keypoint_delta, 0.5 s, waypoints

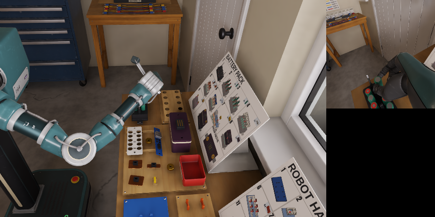R -74 632 896, -52 71 48, 66 -2 75, 5, tips 15 33 124, 15 62 125, 6 44 68, -10 41 61, -22 40 55. Camera 758, 2 65 76, 100 -2 0

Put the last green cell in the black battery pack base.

R499514500504499504497499496t501504499i500497499m500500500r500500500l500500500
